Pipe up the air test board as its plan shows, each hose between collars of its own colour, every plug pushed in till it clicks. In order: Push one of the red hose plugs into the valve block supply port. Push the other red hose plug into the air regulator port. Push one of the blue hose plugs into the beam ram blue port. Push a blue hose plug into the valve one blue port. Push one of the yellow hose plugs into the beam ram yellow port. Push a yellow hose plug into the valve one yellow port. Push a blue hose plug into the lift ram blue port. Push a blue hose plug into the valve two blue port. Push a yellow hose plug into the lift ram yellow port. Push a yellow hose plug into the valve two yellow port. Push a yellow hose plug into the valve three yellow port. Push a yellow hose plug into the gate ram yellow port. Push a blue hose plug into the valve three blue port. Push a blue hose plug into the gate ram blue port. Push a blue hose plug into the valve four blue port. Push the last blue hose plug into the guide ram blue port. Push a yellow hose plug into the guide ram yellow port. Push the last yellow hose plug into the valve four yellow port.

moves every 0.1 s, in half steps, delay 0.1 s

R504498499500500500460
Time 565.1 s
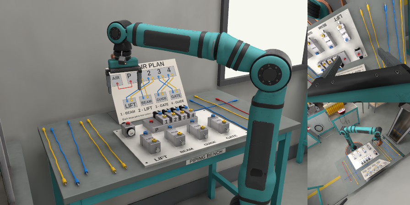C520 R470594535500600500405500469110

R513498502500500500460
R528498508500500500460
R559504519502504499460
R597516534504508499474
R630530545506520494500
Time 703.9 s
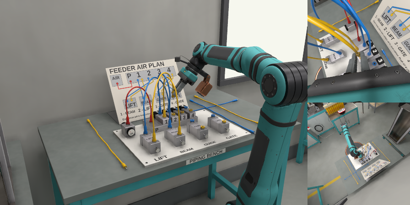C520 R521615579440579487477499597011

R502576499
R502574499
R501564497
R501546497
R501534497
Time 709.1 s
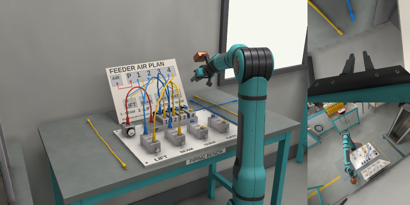C520 R557630682454558567415492448025

R528574560512494486500
R514542529
R506520511
R501506502
hold
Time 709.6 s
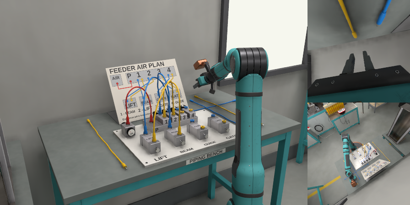C520 R560639689455557569416500445025

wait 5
R497496497
hold
hold
hold
R499498498
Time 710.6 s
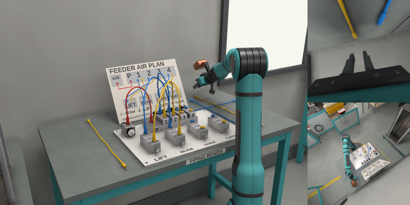C520 R560640690455557569416500446025

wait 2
R499510498
R499524498500498500500
R499548498
R499566498500496500500
R501570497
R501562497
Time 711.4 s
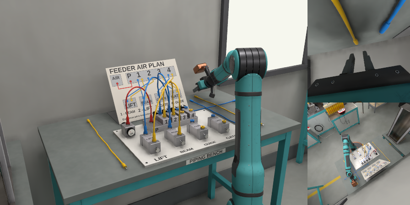C520 R560648690454557568417500444025

R501546497
R499532496
hold
hold
hold
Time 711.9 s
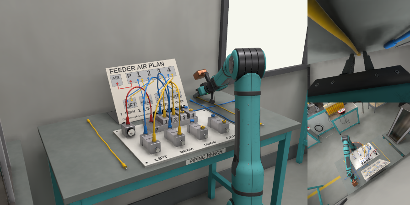C520 R560655690454557568417500444025

R499500498
R499498498500500500474
R499498498
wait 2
R499490498
R499478498
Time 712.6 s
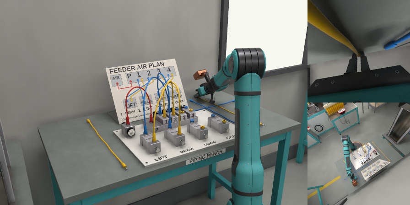C520 R560655690454557568417500444011

R499456498
R499432498
R499416498
R499414498
R499430498
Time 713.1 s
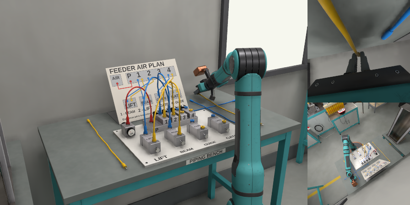C520 R560648690454557568417500444011

R499452498
hold
hold
hold
hold
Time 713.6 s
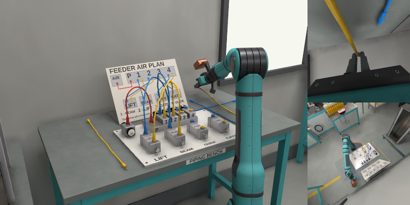C520 R560639690454557568417500444011

R496482489
R495462477497500503500
R487430445487502511500
R480406416475506521500
R468392386460508532500
R460390368448508542500
